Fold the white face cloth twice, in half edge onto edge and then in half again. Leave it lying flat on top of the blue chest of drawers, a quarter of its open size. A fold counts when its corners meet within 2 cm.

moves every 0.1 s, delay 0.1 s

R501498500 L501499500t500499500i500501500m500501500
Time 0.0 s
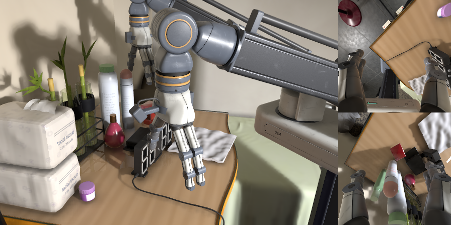C524 R476571488500600500555500417126t500425646i512574647m488574647e499520488 L501579377500600500445500583126t500575645i512426647m488426647e524526383

R508499507500502502500 L503498504500503500500t500491500i500509500m500509500
R519499518500504504500 L507498510500508500500t500488500i500512500m500512500
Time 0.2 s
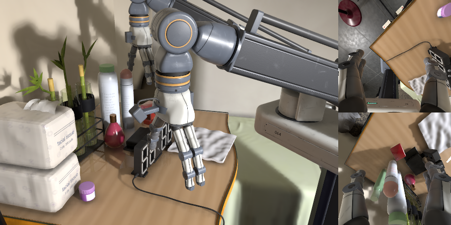C524 R476571488500600500555500416126t500425646i512574647m488574647e499520488 L501579377501600500445500584126t500574646i512427647m488427647e524526383

R531499533500508506500 L512497518500513501500t500489500i500511500m500511500
R538498545500511506500 L515497523500518501500t500492500i500511500m500511500
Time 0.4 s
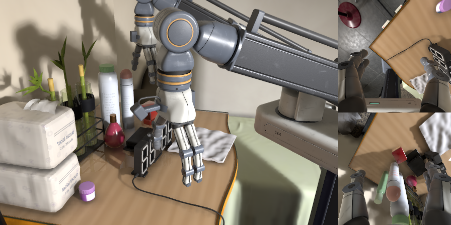C524 R480571493497600500552502415126t500425646i512574647m488574647e503520491 L502579380501600500451500587112t500565646i512436647m488436647e524526385

R538498553501513504500 L517497528500522501500t500493500i500511500m500511500
R535499557501515502500 L519498532500526500500t500494500i500511500m500511500
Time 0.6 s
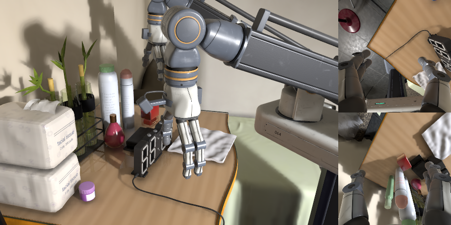C524 R490571506492600501542504409126t500425646i512574647m488574647e517521502 L506579386499600500467500594099t500560646i512444647m488444647e529526391

R530499557501515501500 L521500536500530500500t500494500i500511500m500511500
R526499554501515501500 L523501539500534501500t500494500i500511500m500511500
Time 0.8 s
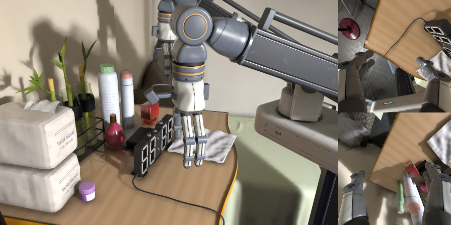C524 R496571517491600502532504405126t500425646i512574647m488574647e523522510 L510579393499600500487500599089t500556646i512450647m488450647e533526397

R520498545501512501500 L525502542501536501500t500493500i500511500m500511500
R515498534501509500500 L526504543501539501500t500492500i500511500m500511500
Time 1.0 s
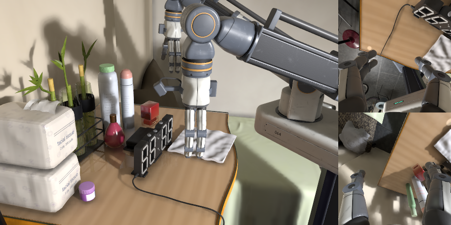C524 R499571525491600503525505403126t500425646i512574647m488574647e525522514 L513579399498600500505500600081t500553646i512455647m488455647e536527401

R509498521501506500500 L525506544500541501500t500491500i500512500m500512500
R505499509 L525508544499542501500t500491500i500512500m500512500
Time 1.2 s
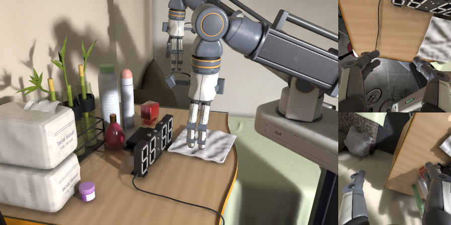C524 R502571531491600503520505402126t500425646i512574647m488574647e527522520 L518581408498600501533500595070t500549646i512461647m488461647e541528407

L525510543499542501500t500491500i500505500m500505500
L525512541500543501500t500491500i500506500m500506500
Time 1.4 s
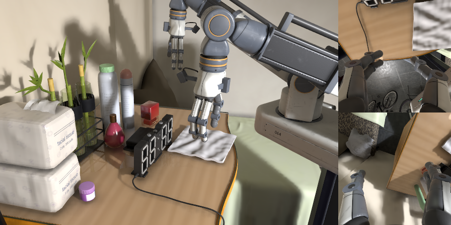C524 R502571533491600504518505402126t500425646i512574647m488574647e528522522 L524583419497600500564502577056t500542646i512469647m488469647e549531419

L523514539500543501500t500489500
L522516538500542501500t500499499i500502499m500502499
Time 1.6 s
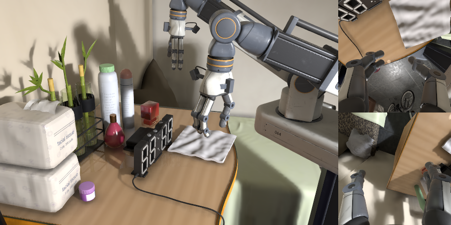C524 R502571533491599504518506402126t500425646i512574647m488574647e528522522 L528585426497600501580502560050t500538646i512470647m488470647e552532422

L520517535499539501500t500491498i500509498m500509498
L519517531499537501500t500495500i500501500m500501500
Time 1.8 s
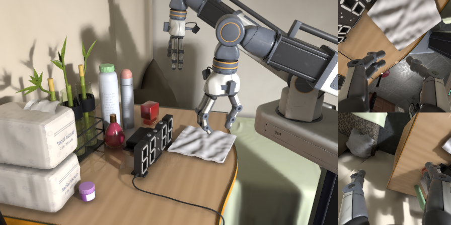C524 R502571533491600504518506402126t500425646i512574647m488574647e528522521 L532589433496600501594503535046t500535646i512472646m488472647e556535428

L517517527499535501500t500495500
L515517525500532501500t500497500i500501500m500501500
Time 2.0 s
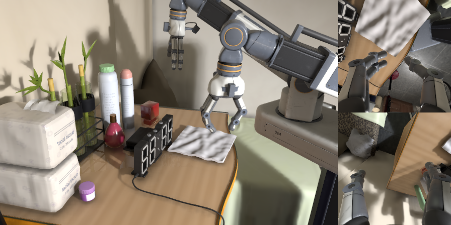C524 R502571533491600504518506402126t500425646i512574647m488574647e528522521 L536593441496600501600504504038t500529645i512475646m488475646e562540435

L513516521500528501500t500499500i500498500m500498500
L511514518500524501500t500499500i500499500m500499500
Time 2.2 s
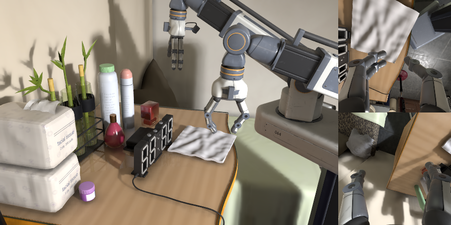C524 R502571533491600504518506402126t500425646i512574647m488574647e528522521 L539597445495600502599505484037t500528645i512475646m488475646e565543438

L509511513499519500500
L507509511499515500500
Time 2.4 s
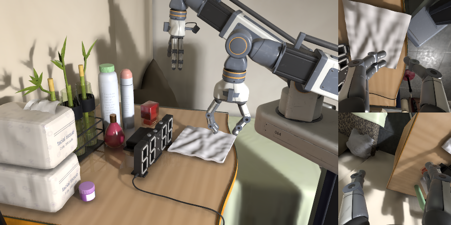C524 R502571533491600504518506402126t500425646i512574647m488574647e528522521 L541600448495600502595505470038t500528645i512474646m488474646e566545441

L505505506500510501500
L503502503
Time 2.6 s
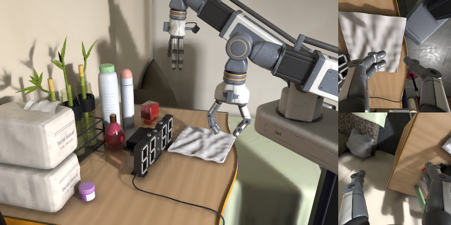C524 R502571533491600504518506402126t500425646i512574647m488574647e528522521 L541601450495600502592505462038t500528645i512474646m488474646e567546442

hold
hold
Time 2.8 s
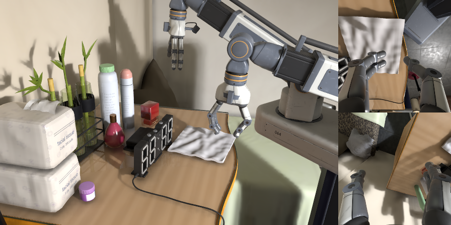C524 R502571533491600504518506402126t500425646i512574647m488574647e528522521 L541601450495600502592506461038t500528645i512474646m488474646e568547442

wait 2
R501498499
R501497499 L502498498
hold
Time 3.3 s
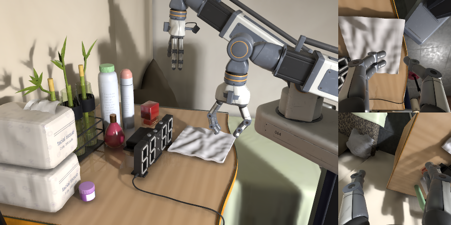C524 R502571533491600504518506402126t500425646i512574647m488574647e528522521 L541601450495600502592506461038t500528645i512474646m488474646e568547442

R502498499
hold
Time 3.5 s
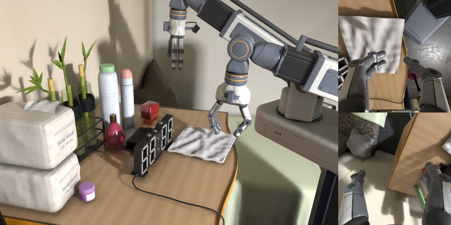C524 R502571532491600504518506402126t500425646i512574647m488574647e528522521 L542601450495600502592506461038t500528645i512474646m488474646e568546442

hold
L501500500
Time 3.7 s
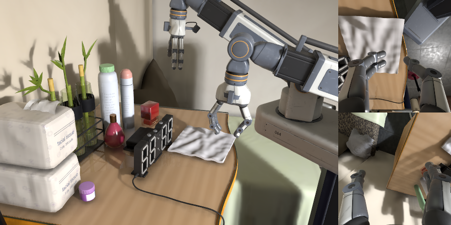C524 R502571532491600504518506402126t500425646i512574647m488574647e528522521 L542601450495600502592506461038t500528645i512474646m488474646e568546442

L502510499500501500500
L503519498
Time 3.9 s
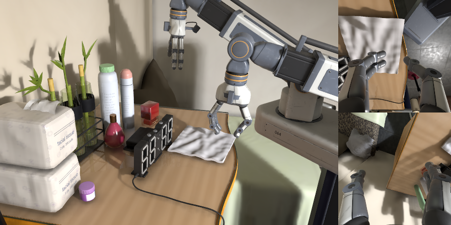C524 R502571532491599504518506402126t500425646i512574647m488574647e528522521 L542601450495600502592506461038t500528645i512474646m488474646e568546442

L503521498
L502516499
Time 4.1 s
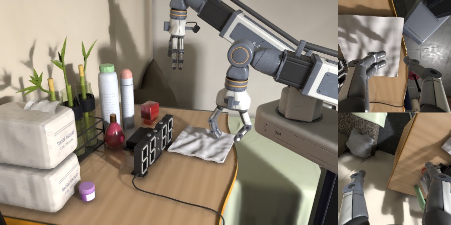C524 R502571532491600504518506402126t500425646i512574647m488574647e528522521 L542606450495600502592505461038t500528645i512474646m488474646e568550442

L501512499
L501510499
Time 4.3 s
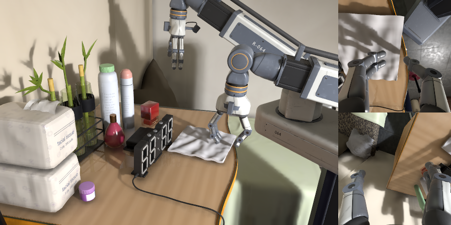C524 R502571532491600504518506402126t500425646i512574647m488574647e528522521 L542609450495600502592505461038t500528645i512474646m488474646e569553441

L500506499
L500502500
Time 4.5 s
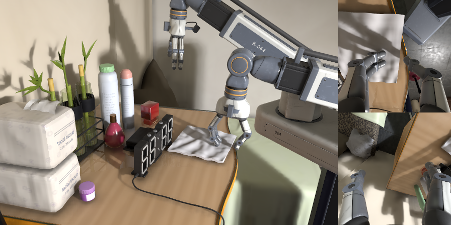C524 R502571532491600504518506402126t500425646i512574647m488574647e528522521 L542611449495600502592505461038t500528645i512474646m488474646e569554441

hold
hold
hold
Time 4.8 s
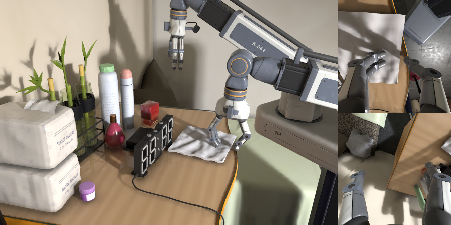C524 R502571532491600504518506402126t500425646i512574647m488574647e528522521 L542612450495600502592506461038t500528645i512474646m488474646e569555441

hold
L501500499t500496500i500504500m500504500
Lt500488500i500512500m500512500
hold
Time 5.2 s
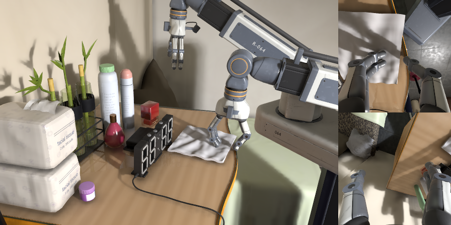C524 R502571532491600504518506402126t500425646i512574647m488574647e528522521 L542612450495600502592506461030t500524645i512477647m488477647e569555441

Lt500488500i500512500m500512500
L501500500t500498499i500502499m500502499
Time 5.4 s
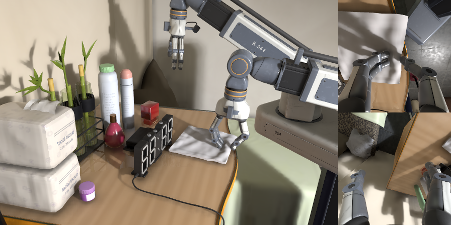C524 R502571532491600504518506402126t500425646i512574647m488574647e528522521 L542612450495600502592506461015t500517645i512484647m488485647e569555441

Lt500495498i500504499m500504499
Lt500492497i500506498m500506498
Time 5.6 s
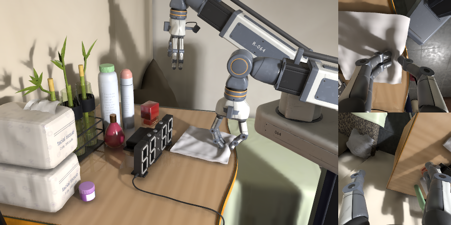C524 R502571532491600504518506402126t500425646i512574647m488574647e528522521 L542612450495600502592506461012t500515645i512486646m488486646e569555441

Li500507498
Lm500505499
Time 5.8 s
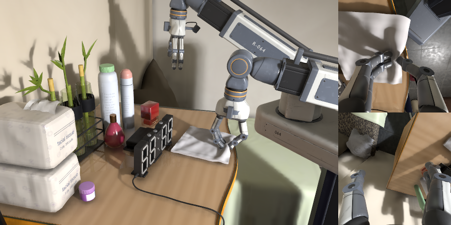C524 R502571532491600504518506402126t500425646i512574647m488574647e528522521 L542612450495600502592506461003t500510643i512490645m488489645e569555441

Lt500497499m500504499
Lt500497499
hold
L500497499
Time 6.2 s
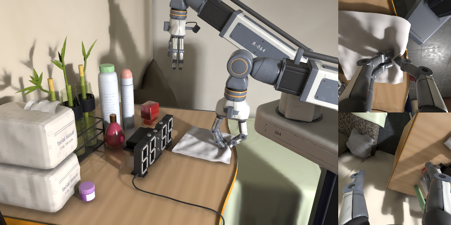C524 R502571532491600504518506402126t500425646i512574647m488574647e528522521 L542612450495600502592506461001t500509643i512491645m488491645e569555441

L498487501i500503499
L495475503
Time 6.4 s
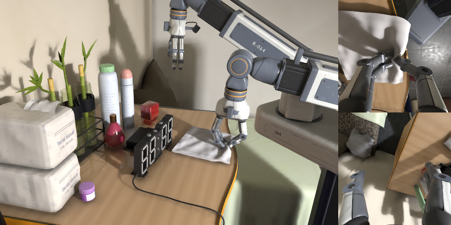C524 R502571532491600504518506402126t500425646i512574647m488574647e528522521 L542612450495600502592505461001t500508643i512491645m488491645e569555441

L489471506501500501500m500503499
L484475508501500502500
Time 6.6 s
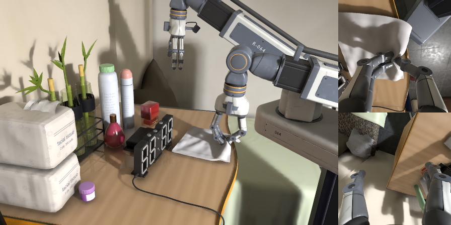C524 R502571532491600504518506402126t500425646i512574647m488574647e528522521 L541606451495600502592506461000t500508643i512491645m488491645e567549442

L479483510501500503500
L477489511501500503500
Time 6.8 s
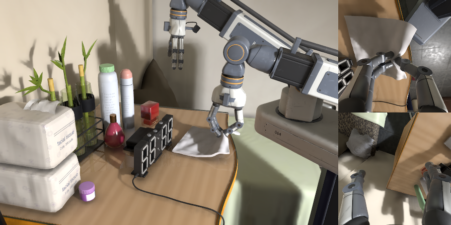C524 R502571532491599504518506402126t500425646i512574647m488574647e528522521 L538602452494600503592507461000t500508643i512491645m488491645e565547443

L484494507
hold
